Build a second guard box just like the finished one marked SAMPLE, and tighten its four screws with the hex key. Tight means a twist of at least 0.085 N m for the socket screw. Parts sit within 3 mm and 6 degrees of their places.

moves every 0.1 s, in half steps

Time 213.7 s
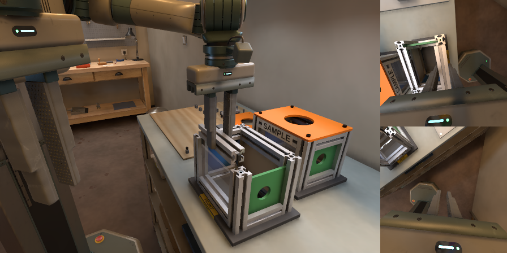C524 R460540293500600500469500405020e403489232 L512560353500600500408500460029e512495438

hold
L497502503
L496508502
L496512502
L496512502
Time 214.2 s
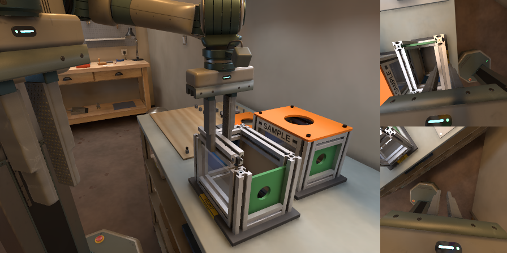C524 R460540292500600500469500405020e403489232 L512562352500600500408500460029e511496437

L496512502
L497512503
L497510503
L499510503
L498512501
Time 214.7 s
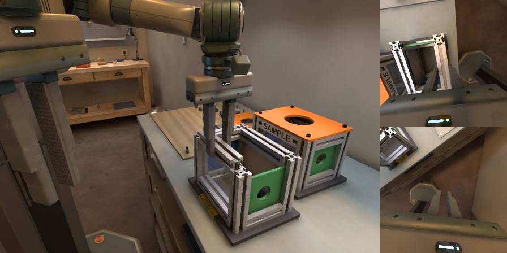C524 R460540292500600500469500405020e403489232 L512565352500600500408500460029e511497437

L498512501
L496512502
L497512503
L497512503
L498512501
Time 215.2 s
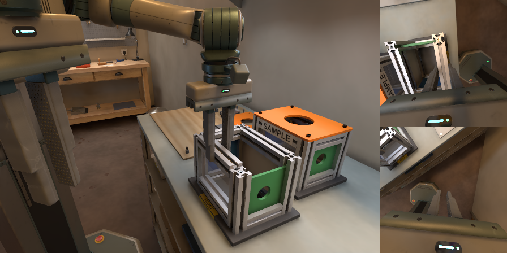C524 R460540292500600500469500405020e403489232 L512568352500600500408500460029e511499437

L498510501
L498510501
L499512503
L499512503
hold
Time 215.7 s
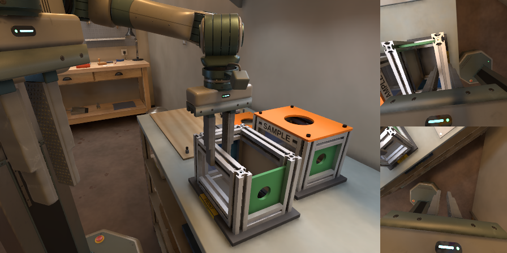C524 R460540293500600500469500405020e403489232 L512571352500600500408500460029e510501437

L497498503
hold
hold
hold
hold
hold
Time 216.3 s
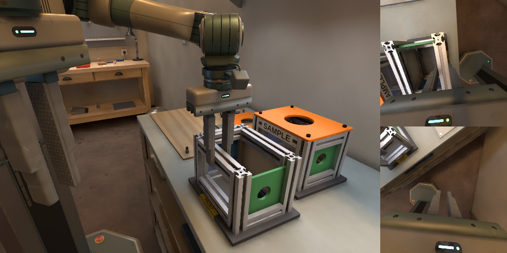C524 R460540292500600500469500405020e403489232 L512571352500600500408500460029e510501437

L498496501500500500515
L498492501
L499470503
L501444506
L501414513
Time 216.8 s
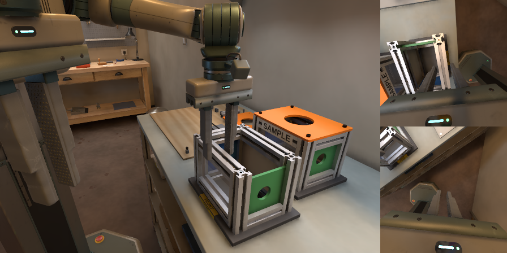C524 R460540292500600500469500405020e403489232 L512565352500600500408500460044e511498437

L503400527500498500500
L510422561500492500500
L518458597501484502492
L527492622501476502500
L530508629501466502500
